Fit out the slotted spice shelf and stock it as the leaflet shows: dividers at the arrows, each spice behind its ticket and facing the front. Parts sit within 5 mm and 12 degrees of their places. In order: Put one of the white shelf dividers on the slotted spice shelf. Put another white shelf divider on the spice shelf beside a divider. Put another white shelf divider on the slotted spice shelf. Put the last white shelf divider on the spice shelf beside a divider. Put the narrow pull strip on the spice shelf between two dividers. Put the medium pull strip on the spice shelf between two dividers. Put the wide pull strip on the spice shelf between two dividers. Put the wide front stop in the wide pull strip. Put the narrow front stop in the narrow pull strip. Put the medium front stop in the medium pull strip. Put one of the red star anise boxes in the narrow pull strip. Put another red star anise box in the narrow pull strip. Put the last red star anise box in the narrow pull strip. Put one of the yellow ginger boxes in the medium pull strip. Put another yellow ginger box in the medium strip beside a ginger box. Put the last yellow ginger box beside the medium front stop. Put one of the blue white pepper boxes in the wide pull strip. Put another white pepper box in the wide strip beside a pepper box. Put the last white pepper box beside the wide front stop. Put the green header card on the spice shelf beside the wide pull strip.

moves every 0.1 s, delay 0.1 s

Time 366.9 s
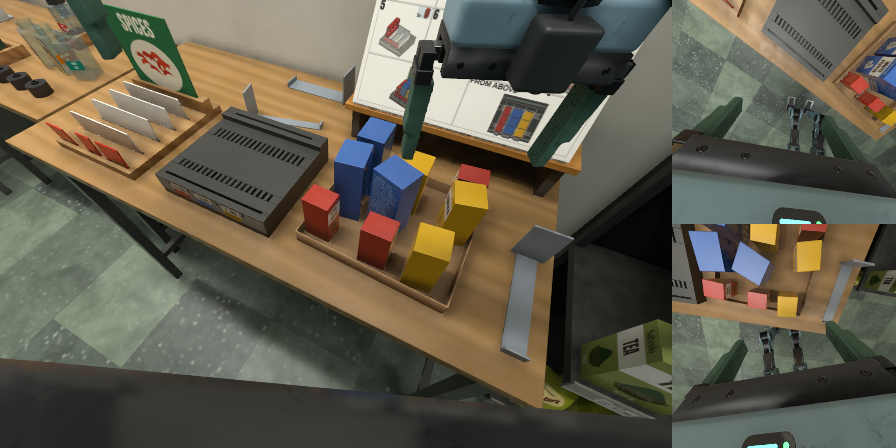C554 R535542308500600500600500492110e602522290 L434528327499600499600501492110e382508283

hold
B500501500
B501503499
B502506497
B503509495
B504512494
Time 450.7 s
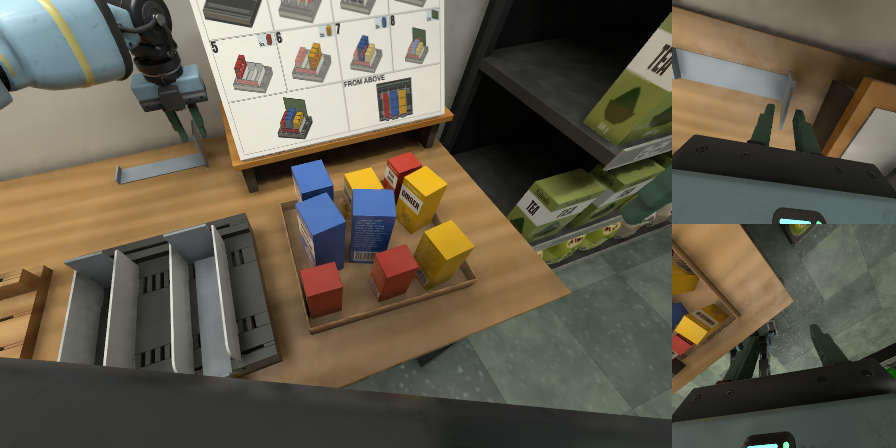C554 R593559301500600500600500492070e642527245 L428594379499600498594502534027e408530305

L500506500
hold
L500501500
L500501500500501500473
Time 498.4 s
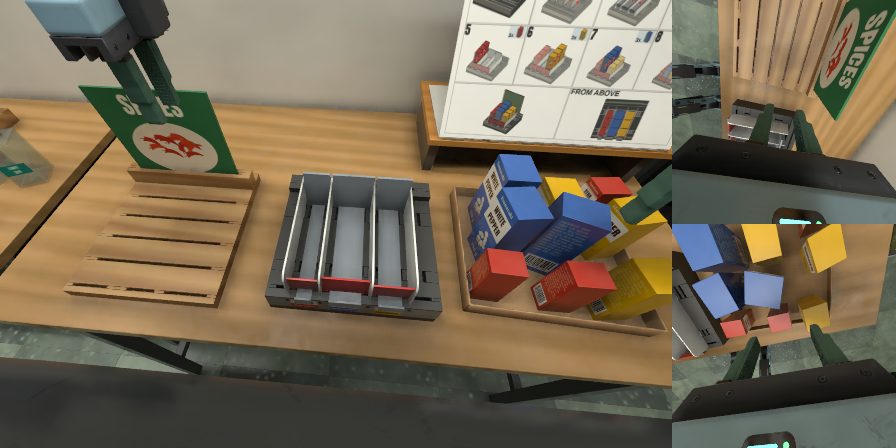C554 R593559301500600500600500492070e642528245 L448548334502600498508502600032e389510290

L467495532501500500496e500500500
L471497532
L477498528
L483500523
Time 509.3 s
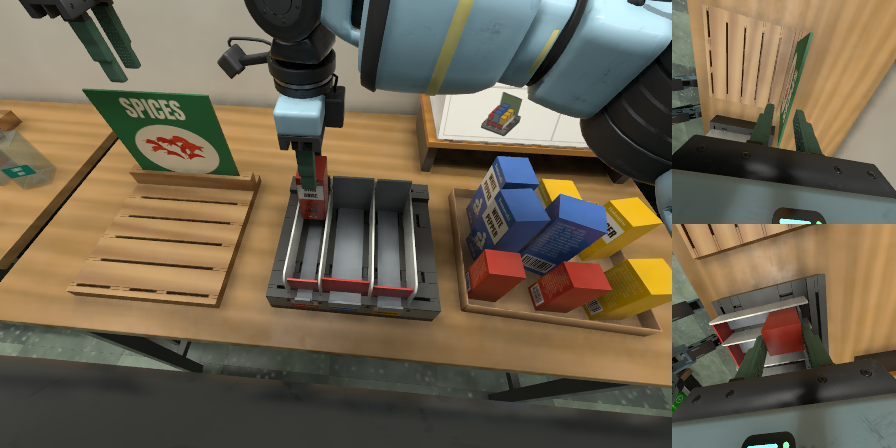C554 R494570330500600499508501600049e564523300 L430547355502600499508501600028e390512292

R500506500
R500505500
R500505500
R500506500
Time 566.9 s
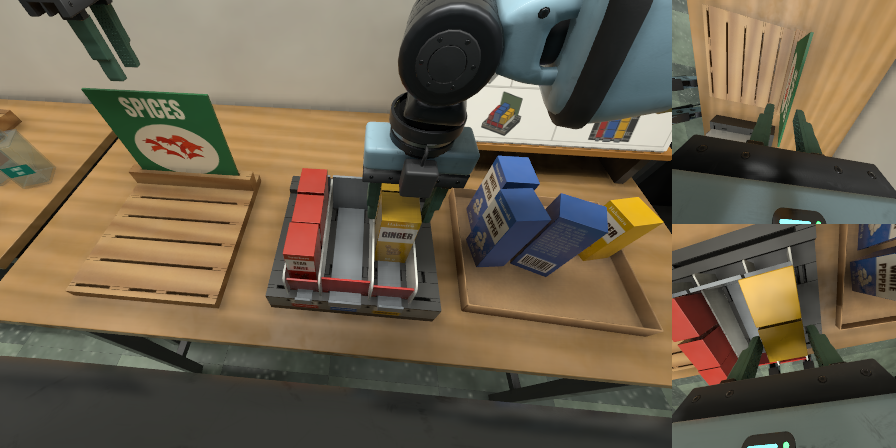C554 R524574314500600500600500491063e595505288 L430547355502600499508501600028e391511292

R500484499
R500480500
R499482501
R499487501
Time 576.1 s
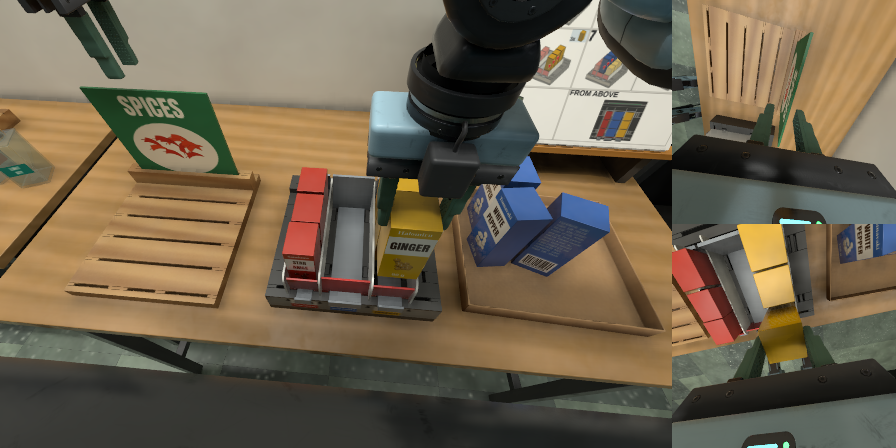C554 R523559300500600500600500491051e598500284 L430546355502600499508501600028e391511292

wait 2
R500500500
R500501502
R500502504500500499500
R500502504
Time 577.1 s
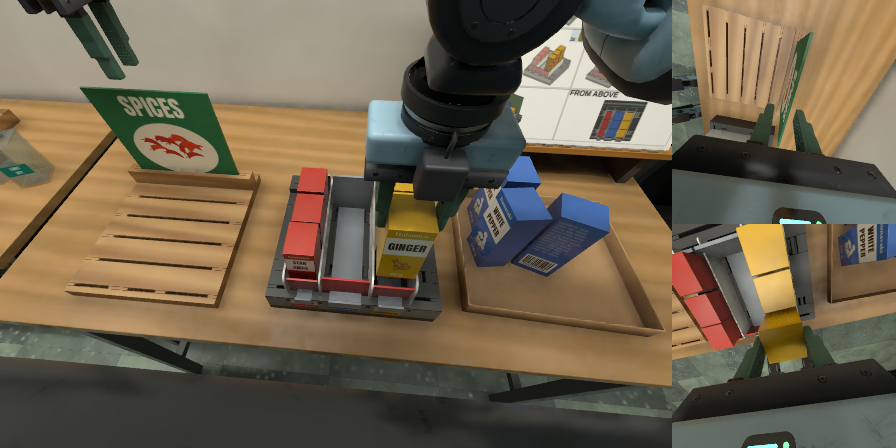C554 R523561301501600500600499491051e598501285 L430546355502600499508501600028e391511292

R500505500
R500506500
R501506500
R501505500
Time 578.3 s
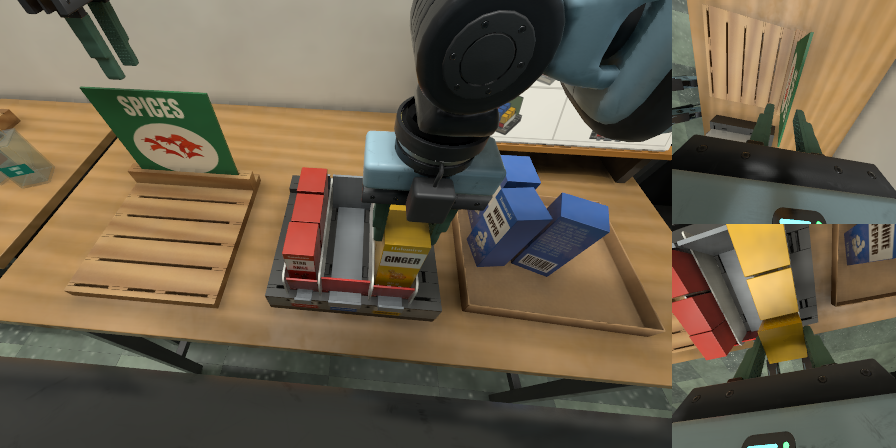C554 R523568301501600500600499491051e598505287 L430546355502600499508501600028e391511292

R500505499
R500505499
R500506500
R500505501
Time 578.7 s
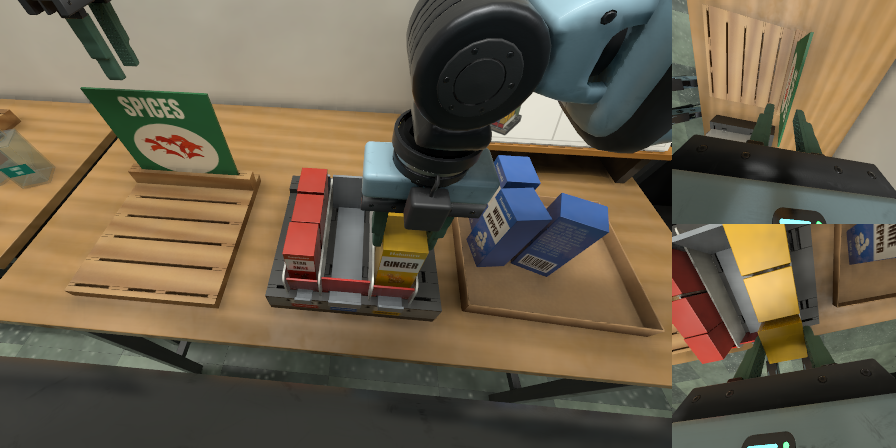C554 R523571301501600500600499491051e598506287 L430547355502600499508501600028e391511292

R500505500
R500505500
R500505500
R500505500
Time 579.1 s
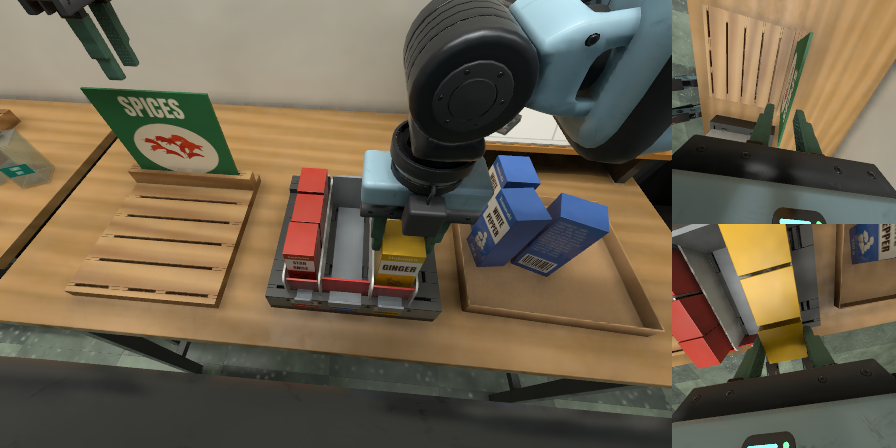C554 R523573301501600500600499491051e597507288 L430547355502600499508501600028e391511292

R500504500
R500500500
hold
hold
hold
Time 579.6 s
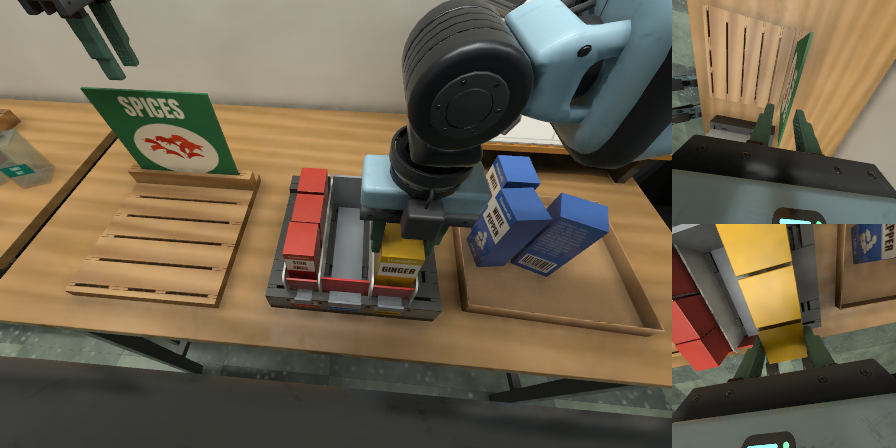C554 R523575301501600500600499491051e597507288 L430547355502600499508501600028e391511292

hold
hold
R500500500500500500515
R500500500500500500512
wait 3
R500497500
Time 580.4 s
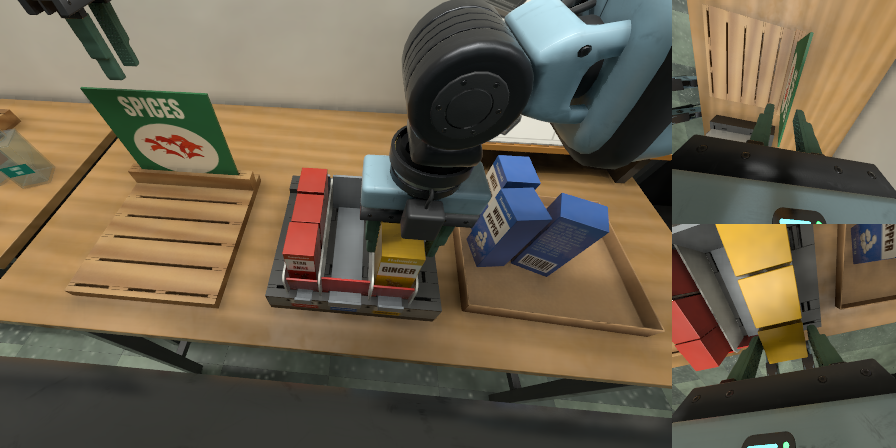C554 R523575301501600500600499491063e597508288 L430547355502600499508501600028e391511292

R500492500
R500486500
R500480500
R500481500
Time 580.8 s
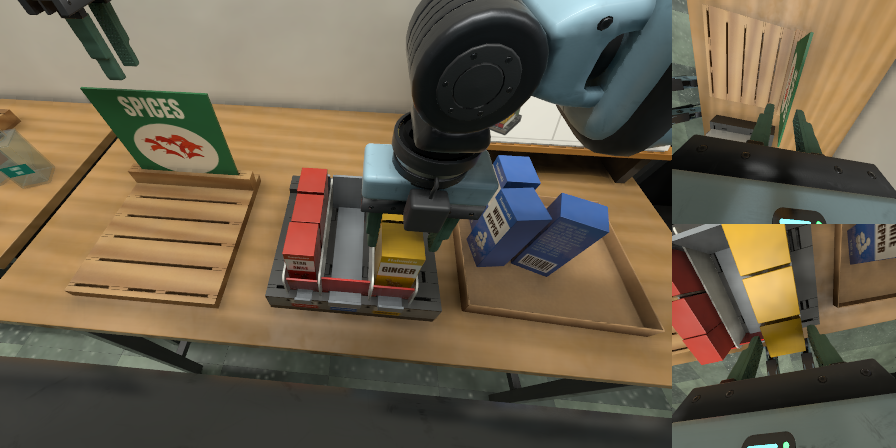C554 R523570301501600500600499491063e598506287 L430547355502600499508501600028e391511292

R500486500
R500492500
R500496500
hold
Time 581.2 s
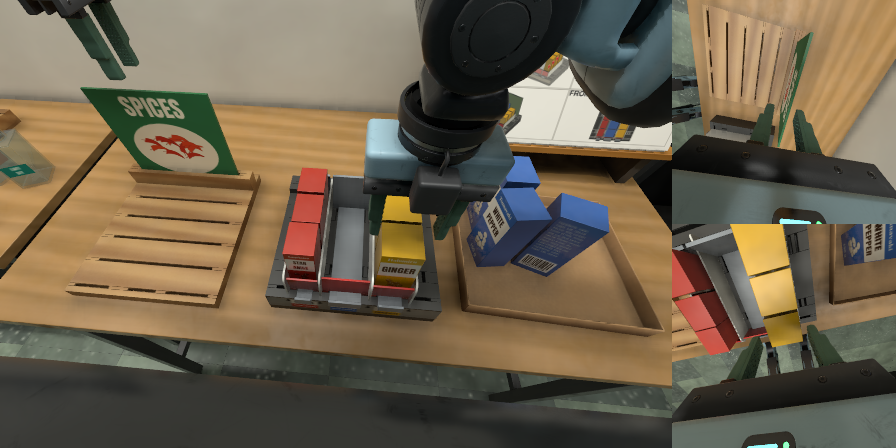C554 R523565301501600500600499491063e598503286 L430547355502600499508501600028e391511292

hold
R501500501
R504498503
R509496506
R516494511
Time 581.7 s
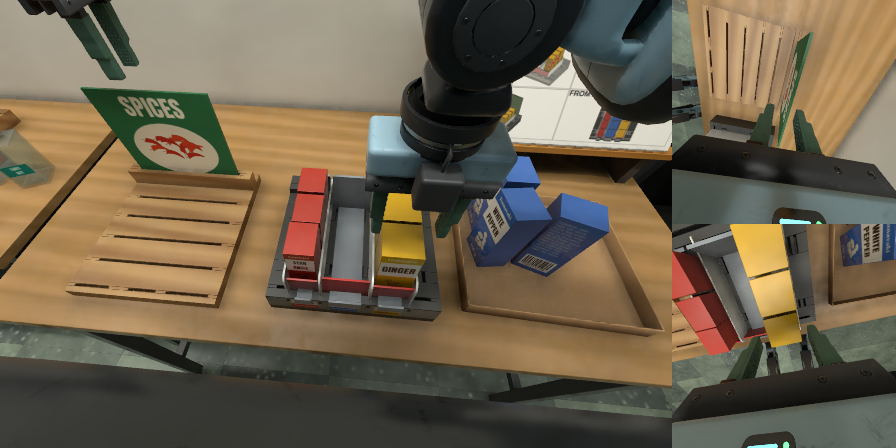C554 R523564302501600500600499491063e599503286 L430547355502600499508501600028e391511292

R523493515500500500504
R530495520e521503489
R536498525
R539500528
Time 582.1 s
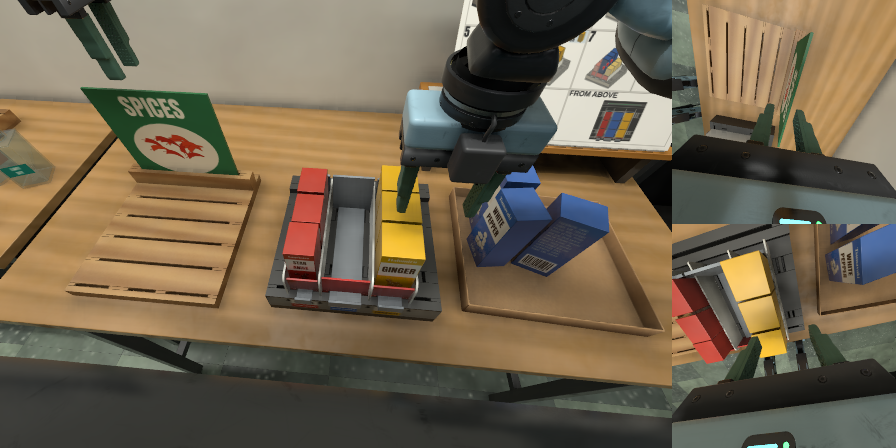C554 R533561308501600500600499491067e606505282 L430547355502600499508501600028e391511292

R540501529500499500500
R541500529
R541500528e515506490
R540500528
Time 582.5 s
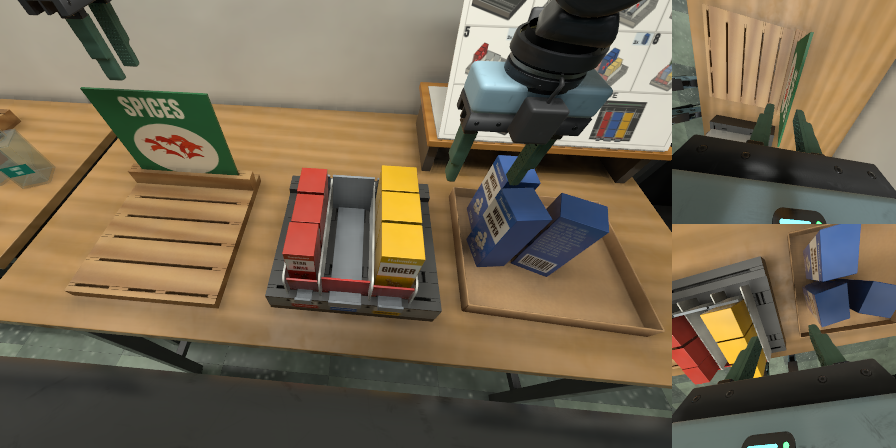C554 R551561321500600500600500492067e615510277 L430547355502600499508501600028e390511292

R540500528
R539505527
R534510525
R521521515e504509500
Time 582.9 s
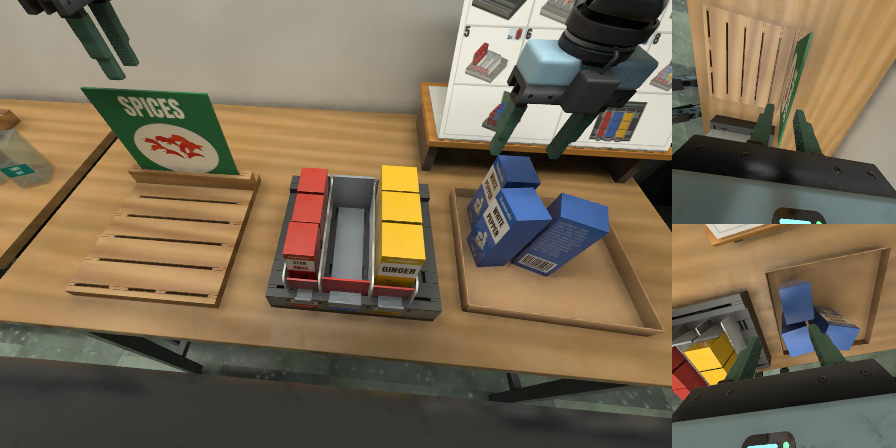C554 R569562333500600500600500492067e619513275 L430547355502600499508501600028e390511292

R508529506501500500500
R501529501
R500526500500500500500
R499519500
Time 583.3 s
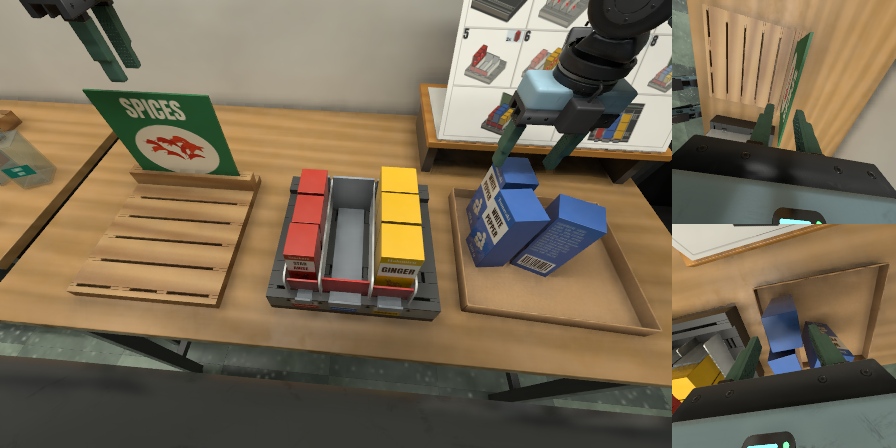C554 R575574337500600500600500492067e621519275 L430547355502600499508501600028e390511292

R500513500
R500507500
hold
hold
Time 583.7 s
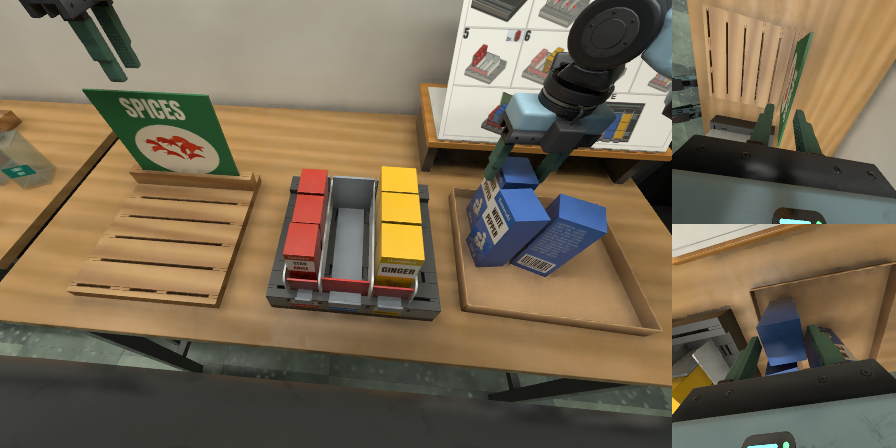C554 R574580337500600500600500492067e621522276 L430547355502600499508501600028e390511292

R500499500500500500477
hold
hold
hold
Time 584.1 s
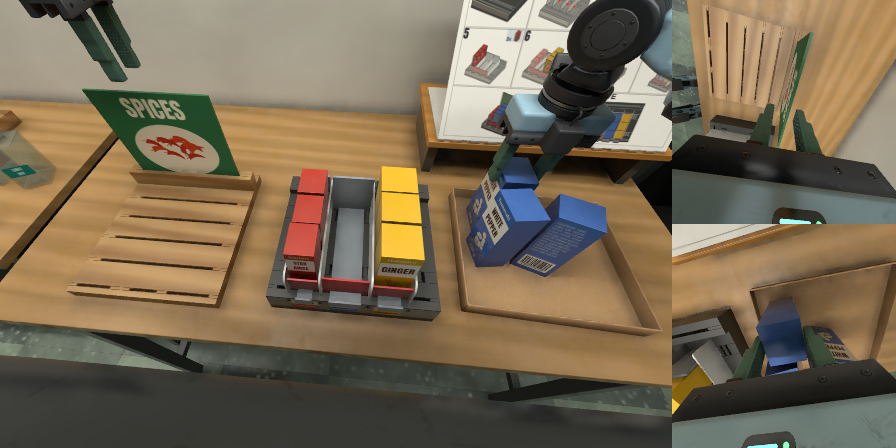C554 R574580337500600500600500492049e622522276 L430547355502600499508501600028e390511292

hold
R500500500500500500494
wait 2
R500494500
R500487501
R500477502e497488499
R500470502
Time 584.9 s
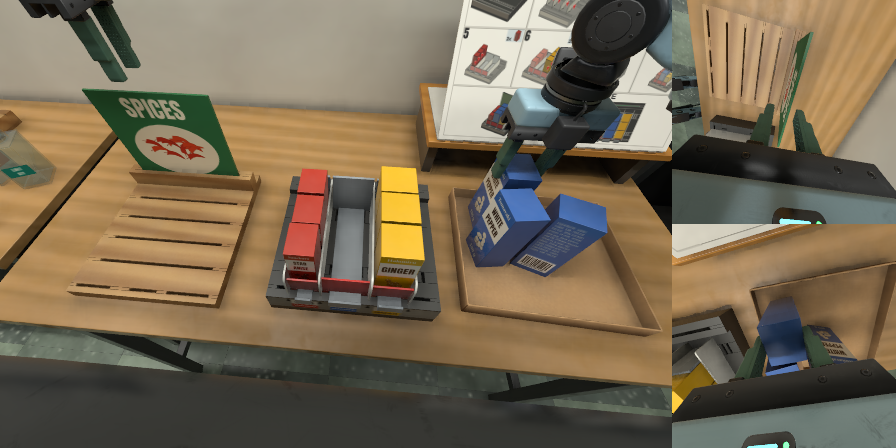C554 R574577338500600500600500492049e621521276 L430547355502600499508501600028e390511292

R500461502
R500454503
R500451502e492478499
R500449502
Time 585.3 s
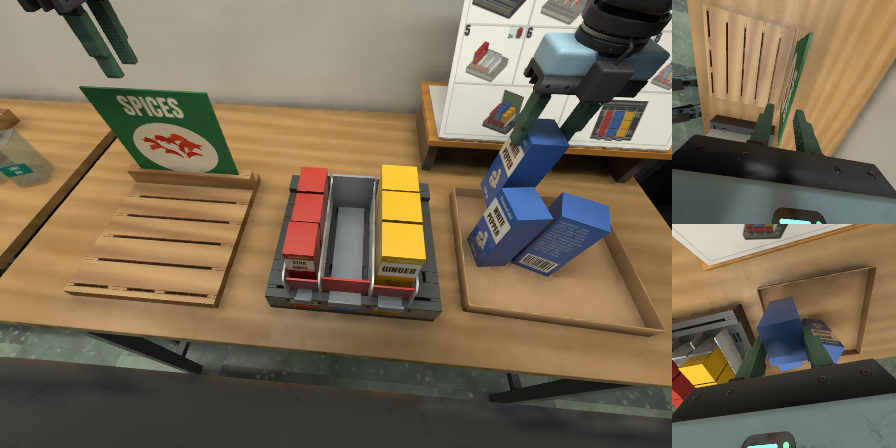C554 R575560338500600500600500492049e619513275 L430546355502600499508501600028e391511292

R498449502500499500500
R495454501500497500500
R486468499501491500500e486484503
R478485497500485500500
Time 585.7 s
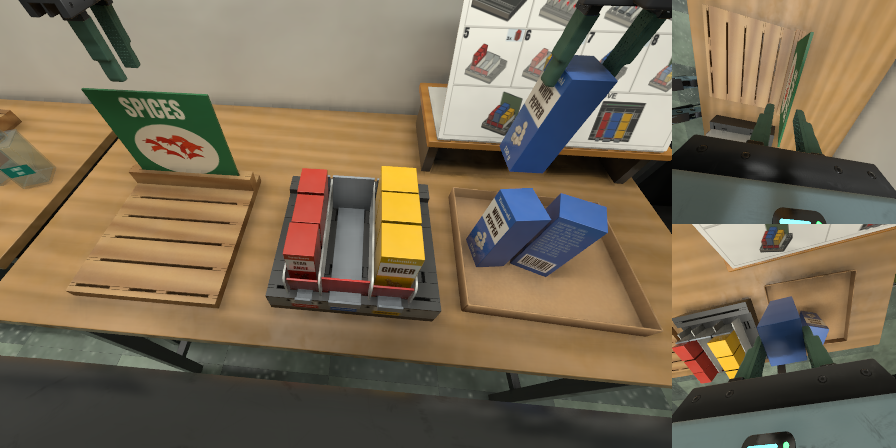C554 R574539339500600500600500494049e614505276 L430547355502600499508501600028e390511292

R475495496500483499500
R473498496500482500500
R473500496500482500500
R474500496500482500500e488497507
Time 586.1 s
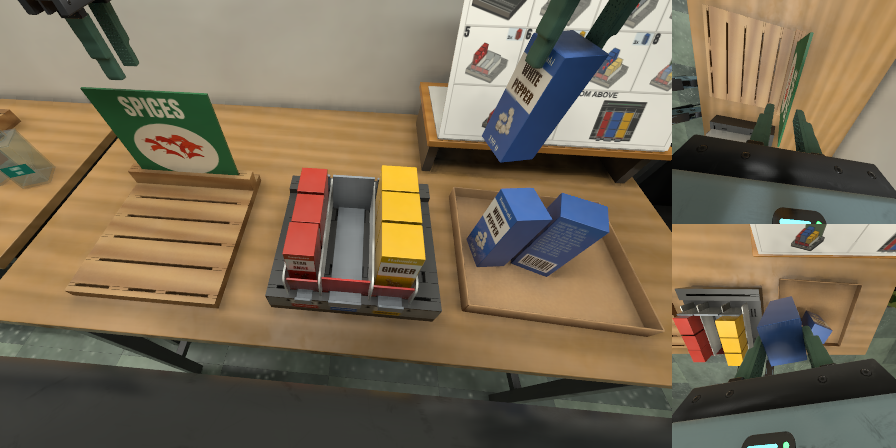C554 R563534337500600500598500519049e609502278 L430547355502600499508501600028e391511292

R473500496500482500500
R473500496500482500500
R474500496500482500500
R474500496500482500500
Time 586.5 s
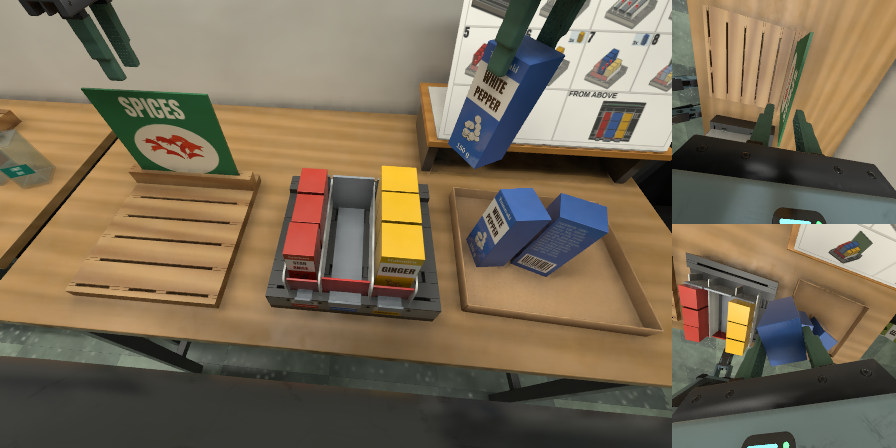C554 R551535336500600500589500545049e603501282 L430547355502600499508501600028e391511292

R474500495500482500500e486497506
R474499495500482500500
R474498495500482501500
R474500495500482501500
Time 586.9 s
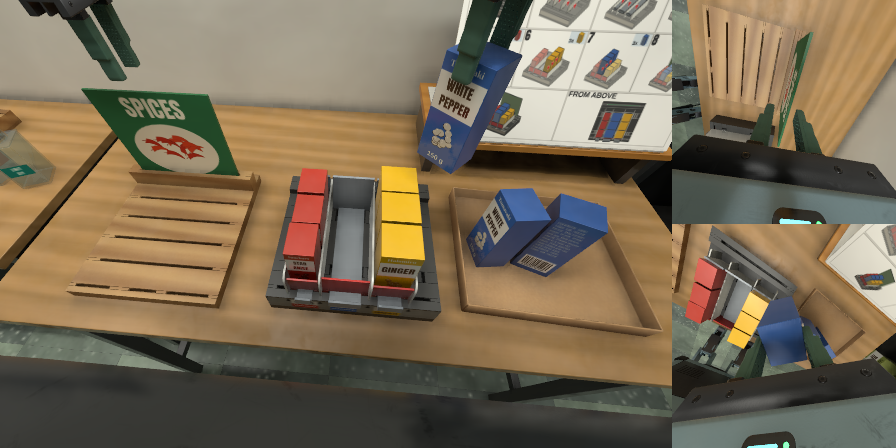C554 R539535334500600500573500568049e596501285 L430547355502600499508501600028e390511292

R474500496500483500500
R474500496500482500500
R474500496500482500500
R474500495500482500500e481497504
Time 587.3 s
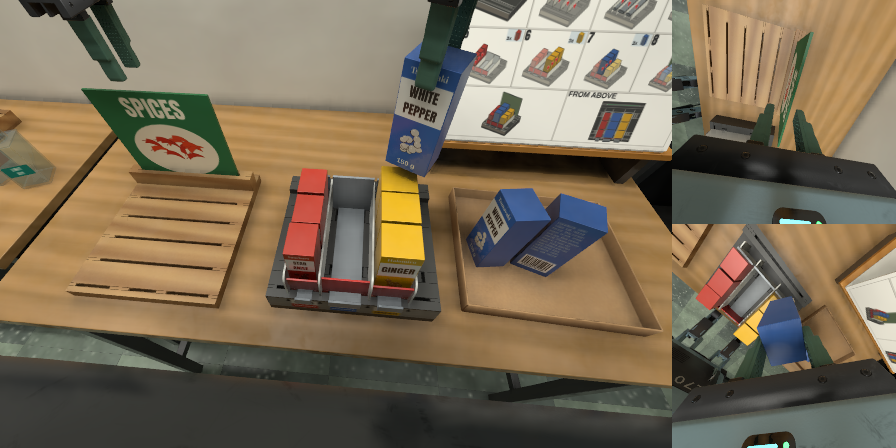C554 R528535332500600500552500586049e589501289 L430547355501600499508501600028e391511292

R474499495500483500500
R476499496501484500500
R479500497501486500500
R483500497500488500500
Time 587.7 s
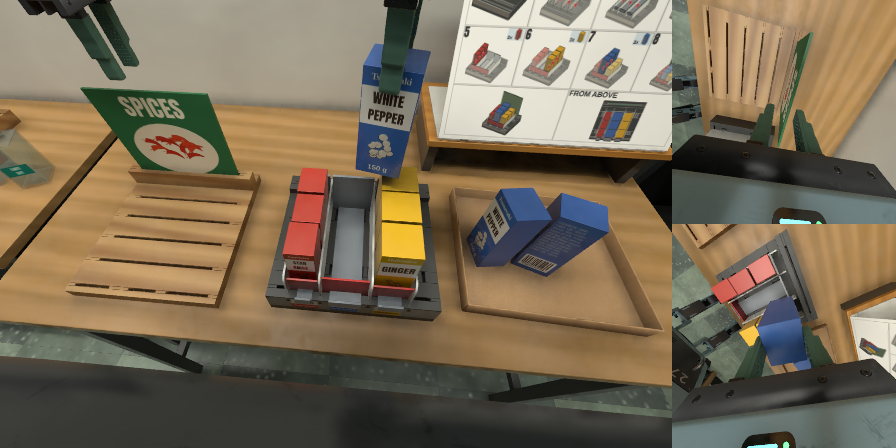C554 R517535330500600500527500596049e581500291 L430547355502600499508501600028e391511292

R487500498500491500500
R490500499500494500500
R492502499500495500500
R493505498500495500500
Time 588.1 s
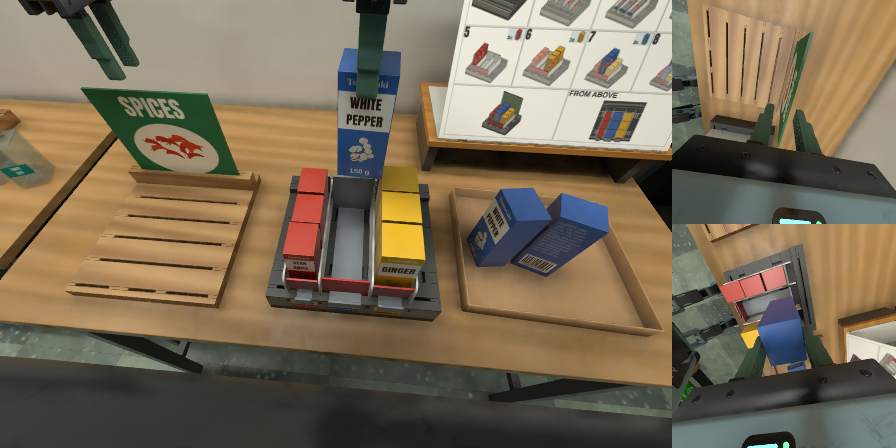C554 R510535329500600500513500599049e575501292 L430547355502600499508501600028e391511292

R496508499
R499510499
R501514500
R501517500e505506502
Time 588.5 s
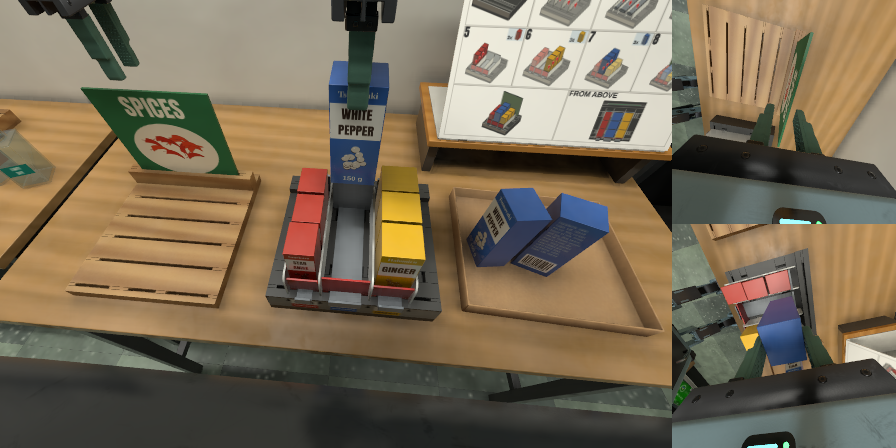C554 R508538328500600500509500600049e575503293 L430547355502600499508501600028e391511292

R500516500
R500512499
R500506499
R500501500
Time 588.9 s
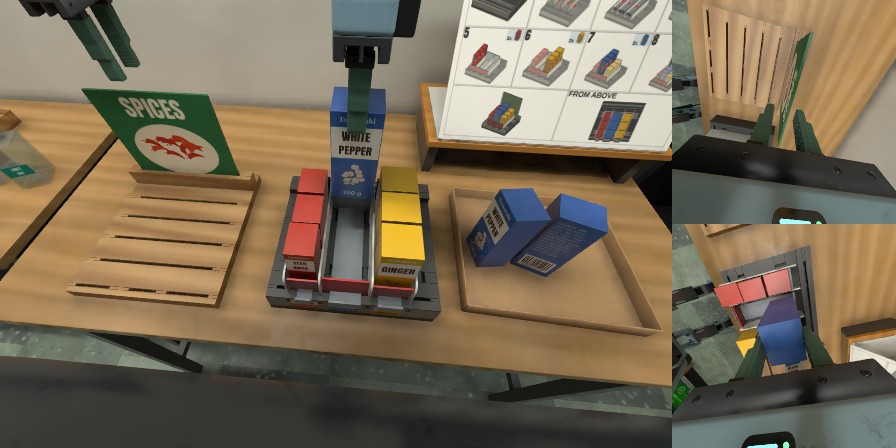C554 R509546328500600500509500600049e576506294 L430547355502600499508501600028e391511292

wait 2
R500500500
R499501501
R499503501
R499505501
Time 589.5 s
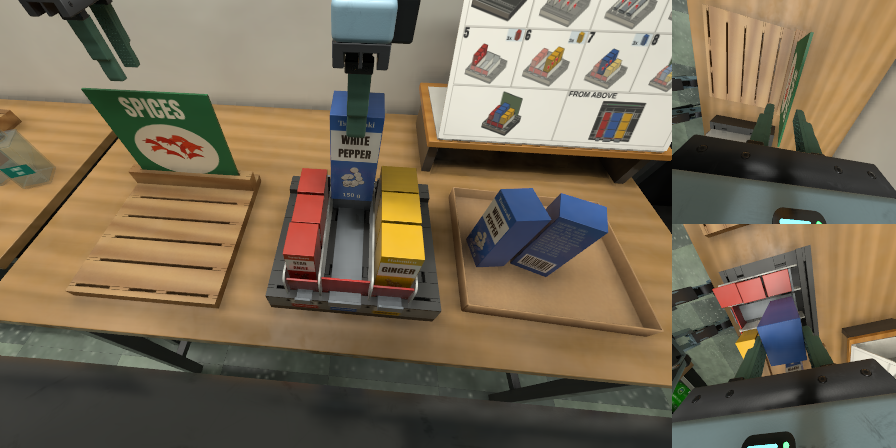C554 R508547328500600500509500600049e576506294 L430547355502600499508501600028e390511292

R500505500
R500505500
R500505500
R500505500
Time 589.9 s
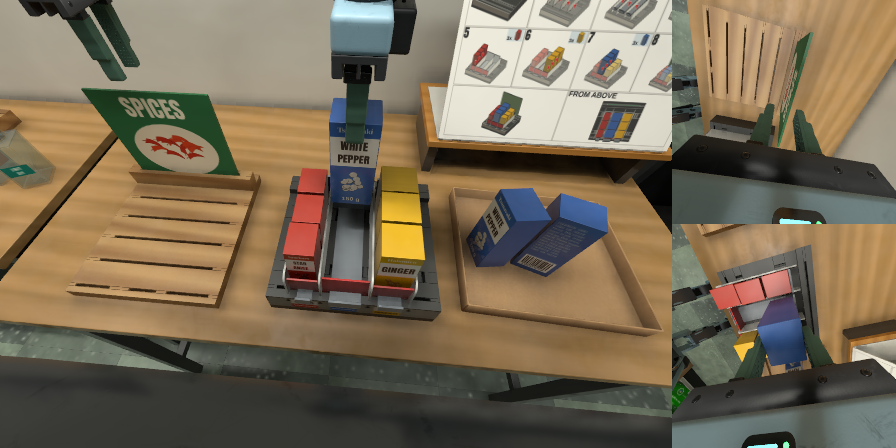C554 R508549329500600500509500600049e577508295 L430547355502600499508501600028e390511292

R500505500
R500505500
R500505500
R500505500
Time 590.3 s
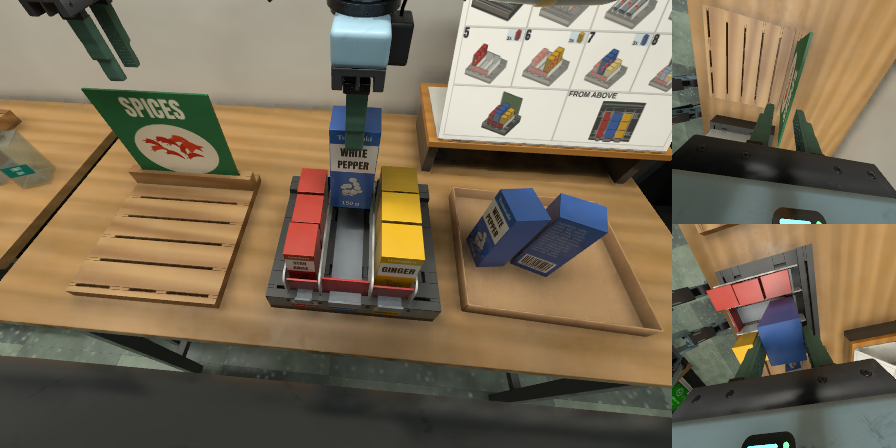C554 R508552329500600500509500600049e577509295 L430547355502600499508501600028e391511292

R500505500
R500505500
R500505500
R500505500
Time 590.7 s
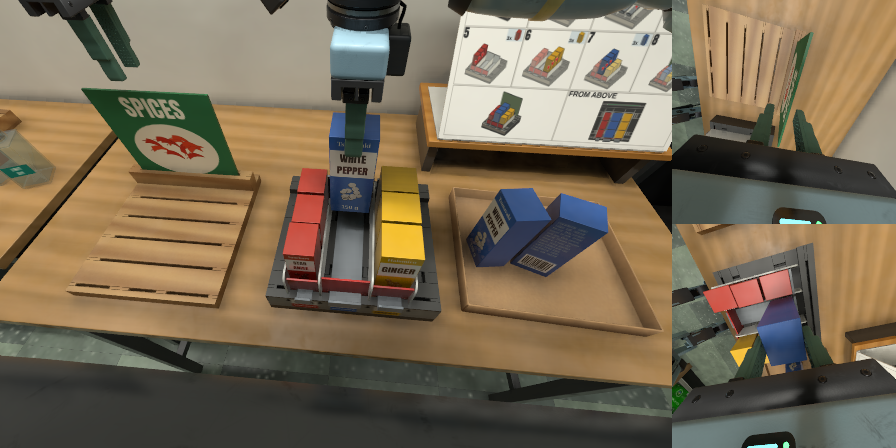C554 R508554329500600500509500600049e577510295 L430547355502600499508501600028e391511292

R501505500e501500500
R501505500
R500505500
R499505500
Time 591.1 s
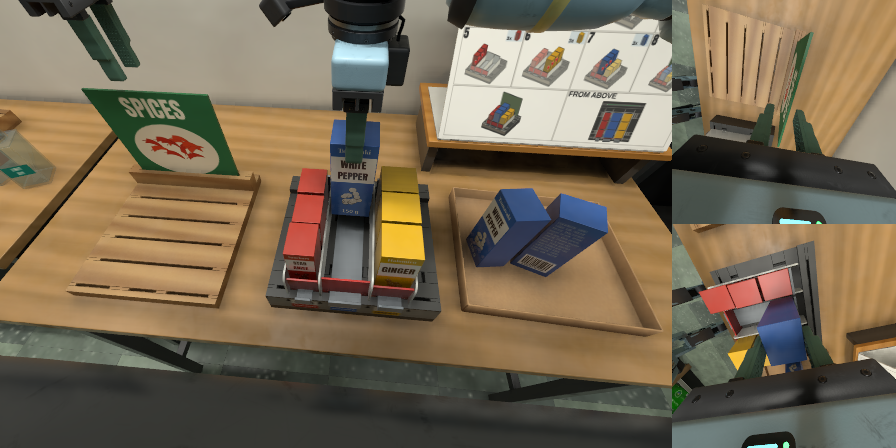C554 R508557329500600500509500600049e578511296 L430547355502600499508501600028e390511292

R500505500
R500505500499499500500
R500505500
R500506499500500500500
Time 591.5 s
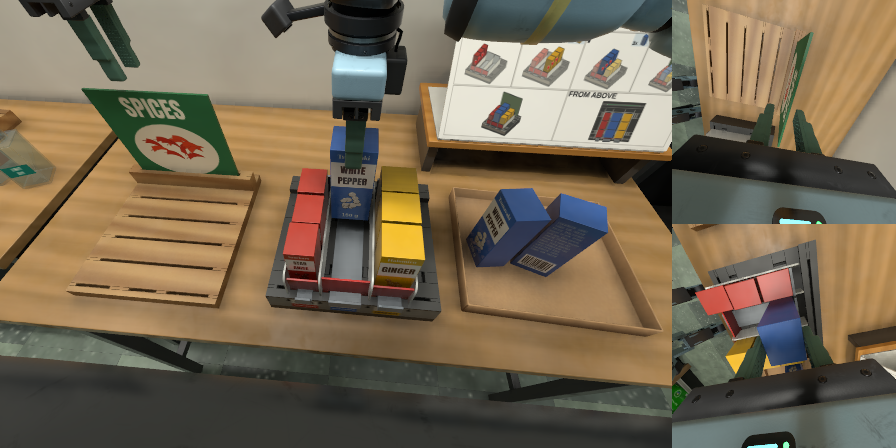C554 R508559329500600499508501600049e578513296 L430547355502600499508501600028e390511292

R500506499
R500505500
R500505500
R500505500
